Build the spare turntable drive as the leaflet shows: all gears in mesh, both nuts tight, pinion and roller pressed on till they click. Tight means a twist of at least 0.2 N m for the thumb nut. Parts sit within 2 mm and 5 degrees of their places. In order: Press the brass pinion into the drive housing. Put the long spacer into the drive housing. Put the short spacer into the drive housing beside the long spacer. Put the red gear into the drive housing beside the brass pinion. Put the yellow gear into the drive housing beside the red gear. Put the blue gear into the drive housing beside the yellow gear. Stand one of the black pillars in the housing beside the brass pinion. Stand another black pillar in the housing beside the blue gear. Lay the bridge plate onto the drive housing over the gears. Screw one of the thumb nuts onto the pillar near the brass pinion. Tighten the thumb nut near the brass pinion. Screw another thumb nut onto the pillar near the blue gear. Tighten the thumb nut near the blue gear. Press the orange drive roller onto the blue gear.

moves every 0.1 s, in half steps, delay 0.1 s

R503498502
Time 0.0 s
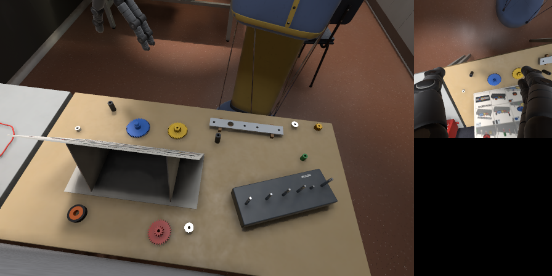C557 R438598407500600500592500461152t500408677i515590678m485590678e416453498

B499500502
B498499508
B496499515
R503496499 B494498523
B492497531
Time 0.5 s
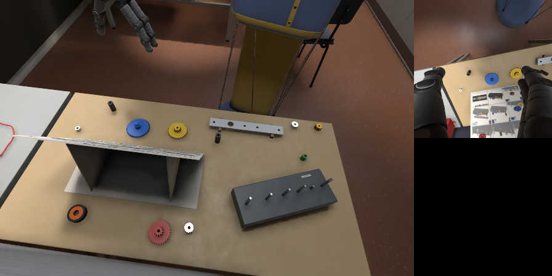C557 R442598403500600500594500465152t500408677i515590678m485590678e416453493

B491497538
B489497545
B487496551
B485495558
B484494563
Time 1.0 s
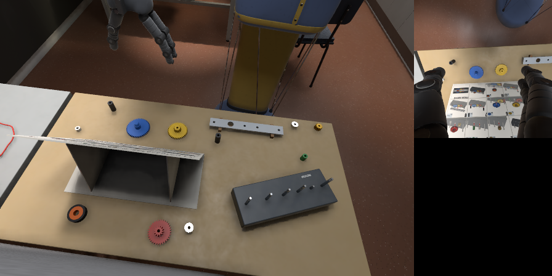C557 R464598383500600500599500484152t500408677i515590678m485590678e419453469

B483494568
B482493573
B481493576
B480493579
B480492582
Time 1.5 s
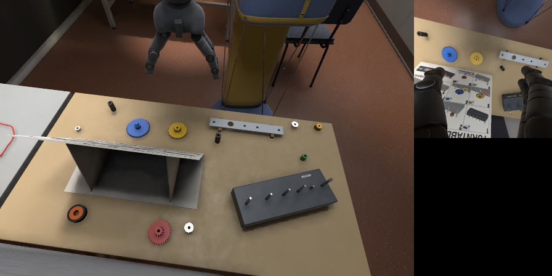C557 R496598365500600500600500509152t500408677i515590678m485590678e433453435

B480492583
B479492584
B479492584
B479493583
B479493581
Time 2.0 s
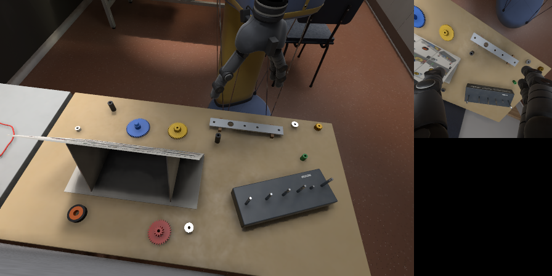C557 R540598355500600500592500540152t500408677i515590678m485590678e459453402

B480493579
B481493577
B482493574
B483493569
B484494564
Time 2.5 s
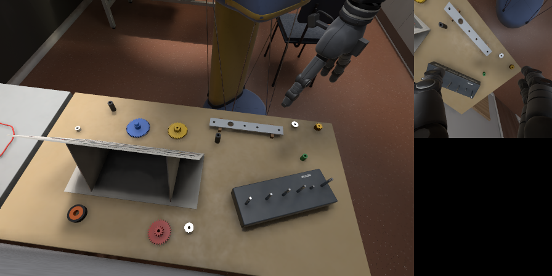C557 R581598358500600500577500564152t500408677i515590678m485590678e490453380

B485495559
B487496552
B488496546
B490497539
B492497532
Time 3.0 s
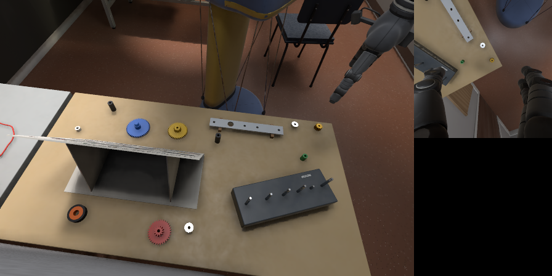C557 R607598367500600500563500577152t500408677i515590678m485590678e514453371

B494498525
B496499517
B498499509
hold
hold
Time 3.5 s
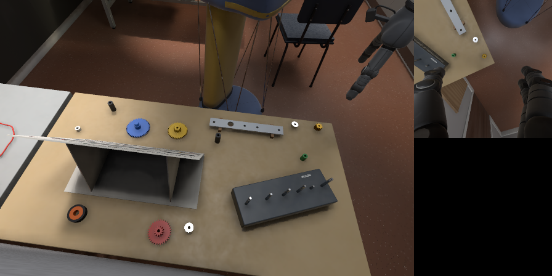C557 R615598370500600500559500581152t500408677i515590678m485590678e521453370

hold
hold
R500502504t500508500i500492500m500492500
R501506503500498500500t500512500i500488500m500488500
R501512503500496500500t500511500i500489500m500489500
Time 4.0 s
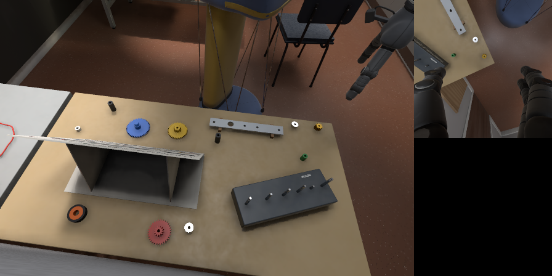C557 R615599370500600500558500581145t500415677i515583679m485583679e522453369

R501516503500494500500t500509499i500490499m500490499
R500522504500494500500t500507499i500489499m500489499
R498526503500494500500t500506500i500489500m500489500
R500532504498492499500t500506500i500488500m500488500
R502534504498490499500t500507500i500487500m500487500
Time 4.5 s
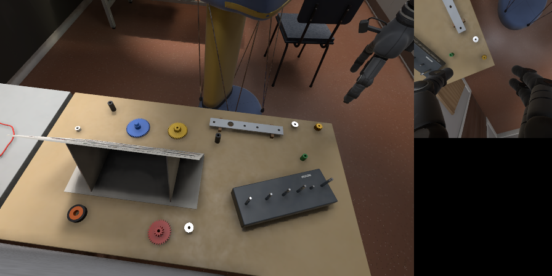C557 R615606370500600500553500585117t500427677i515566678m485566678e525456366

R502534504500492500500t500508500i500488500m500488500
R501532503500492500500t500508500i500488500m500488500
R500532504500492500500t500508500i500488500m500488500
R502532504498490499500t500509500i500488500m500488500
R502532504498490499500t500510500i500488500m500488500
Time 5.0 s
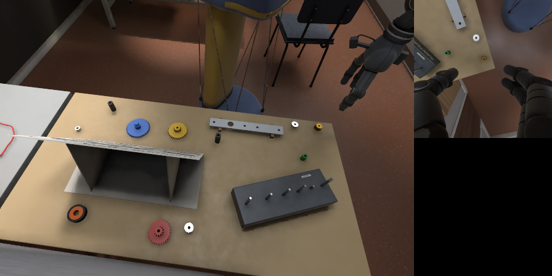C557 R615616371499600500546500589087t500439677i515548678m485548678e531461362

R501532503500492500500t500510500i500488500m500488500
R501534503501492498500t500510500i500488500m500488500
R501534503499492497500t500511500i500495500m500495500
R500534504498492499500t500512500i500495500m500495500
R500534504500490500500t500512500i500496500m500496500
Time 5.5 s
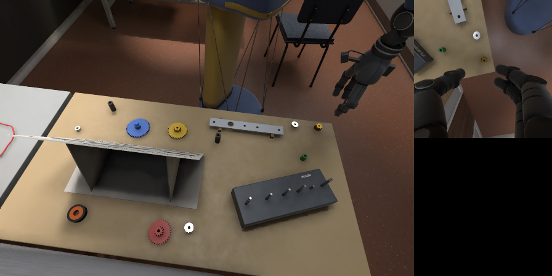C557 R616627371500600500538500593055t500457677i515535678m485535678e536466359

R500534504500490500500t500512500
R501534503498492499500t500506499i500494499m500494499
R502534501498492499500t500503500i500499500m500499500
R501534503500492500500t500505499i500496499m500496499
R501534503500492500500t500512497i500492498m500492498
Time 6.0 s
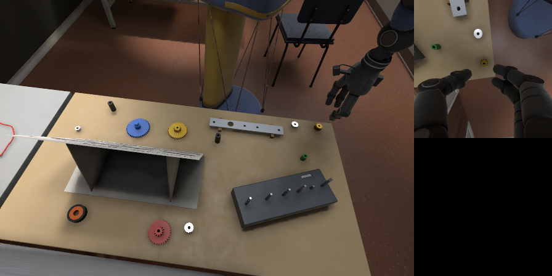C557 R616637371499600500530500595040t500467676i515529678m485529678e542471355

R501534503500490500500t500501500i500502500m500502500
R501534503499490497500t500498501
R500534504499492497500
R500530504500492500500
R500528504500492500500
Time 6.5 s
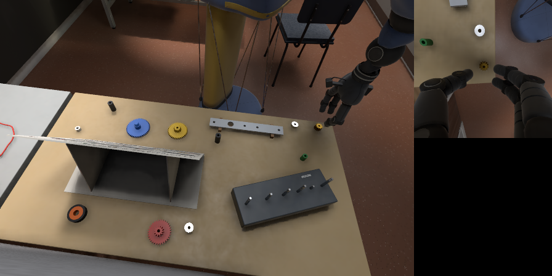C557 R616647371500600500522500598041t500467677i515531678m485531678e547478352

R501524503498494499500
R501518503498496499500
R501512503500496500500
R501508503500496500500
hold
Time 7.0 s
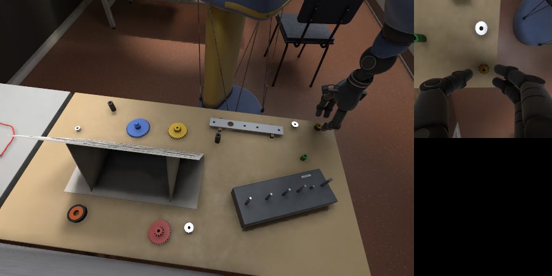C557 R617652371500600500518500598042t500467677i515532678m485532678e550481351

R501498503
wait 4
R500494504
hold
R500496504
hold
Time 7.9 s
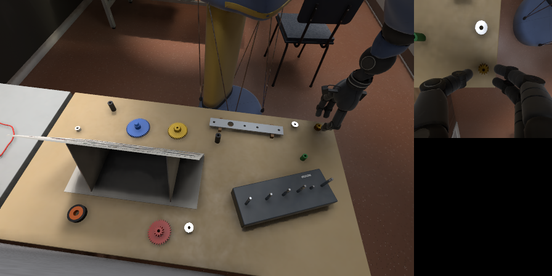C557 R617652371500600500518500598042t500467677i515532678m485532678e550481351

hold
Rt500503500i500498500m500498500
R501502503t500505500i500496500m500496500
R502506501t500504500
R500508500t500501500i500501500m500501500
R498510499t500504499i500498500m500498500
R499510502t500501500
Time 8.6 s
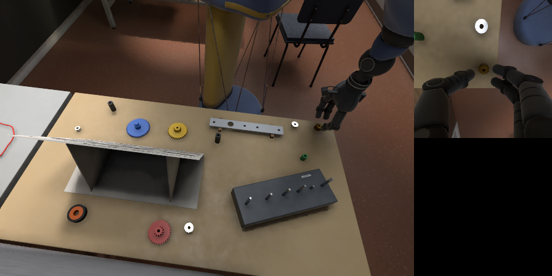C557 R617653371500600500518500598035t500471677i515529678m485529678e552482350

R499508502t500503499i500498500m500498500
R501506503t500507498i500495499m500495499
R501508503t500499500i500499500m500499500
R501508503t500497501
R499508502i500501501m500501501
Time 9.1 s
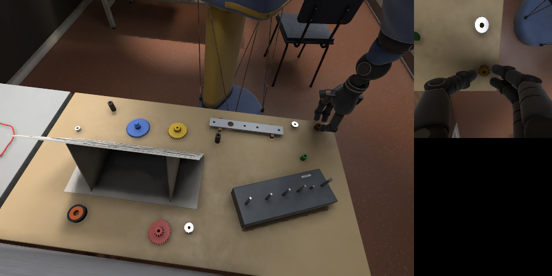C557 R617657371500600500518500598027t500476675i515525677m485525677e553484349

R501508503
R501508503
R501506503
R500504504
R500502504
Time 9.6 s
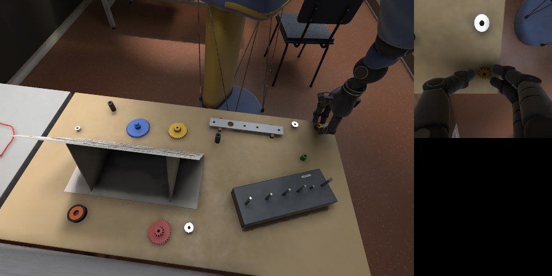C557 R617660371500600500518500598032t500472676i515526678m485526678e555486349

R499502502
hold
R499500502
hold
R500500504
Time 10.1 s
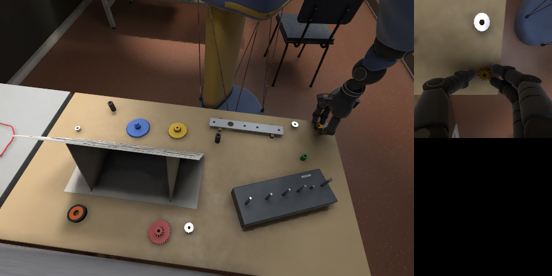C557 R617660370500600500518500598032t500472676i515526678m485526678e555487349

R500500504
R499500502
R499496502
hold
hold
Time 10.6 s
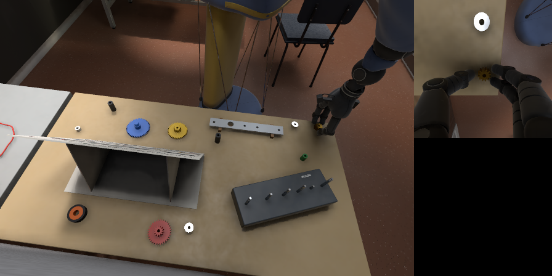C557 R617661371500600500518500598032t500472676i515526678m485526678e555487348

R501498503
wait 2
Rt500501500i500498500m500498500
Rt500505500i500495500m500495500
Ri500495500
Rt500505500i500495500m500495500
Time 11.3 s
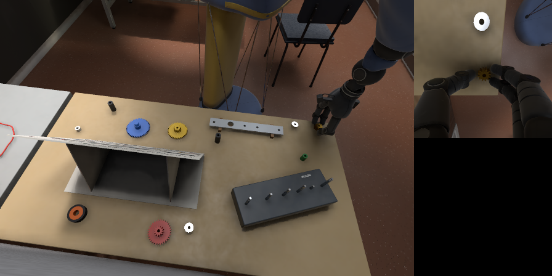C557 R617661371500600500518500598025t500476676i515523678m485523678e555487348

Rt500505500i500495500m500495500
Rt500505500i500495500m500495500
Rt500499500i500499500m500495500
Rt500502499i500498499m500499499
Rt500508497i500494498m500495498
Rt500514495i500490497m500492497
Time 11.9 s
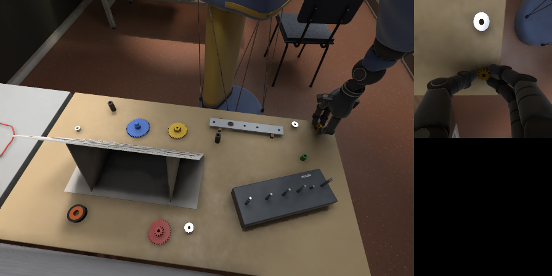C557 R617661371500600500518500598018t500478677i515520678m485518678e555487348

Rt500516494i500489496m500490496
Ri500488496m500489496
hold
Ri500487495m500491497
Rt500513495m500493497
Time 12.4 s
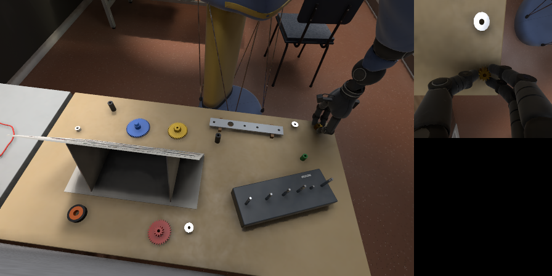C557 R617661371500600500518500598015t500481676i515520678m485516677e555487348

Rt500509497i500490497m500496499
R499488502
R498478503
R500464504
R501454503
R498442496500498500500
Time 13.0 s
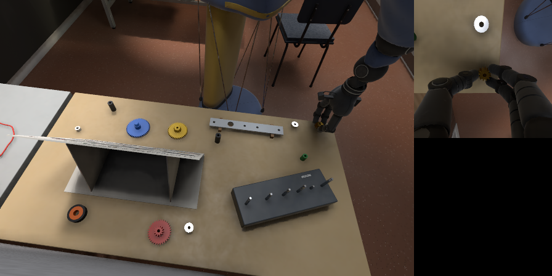C557 R617656371500600500518500598015t500481676i515520678m485517678e552483350

R493432489500492500500
R487428471500488500500i500490496m500495498
R481430454500488500500t500511496i500488496m500493498
R472444442499488502500t500512495i500487495m500492497
R467458437499488502500t500513495
